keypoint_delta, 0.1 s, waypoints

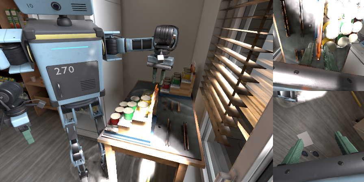R -461 443 423, 0 100 0, 69 0 -73, 77. L 107 256 594, -3 100 3, -90 -4 43, 24. Base. Camera 551, 1 46 89, 100 -2 0

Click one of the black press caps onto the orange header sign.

R500500500 L519490491492496516479502496 B500500500
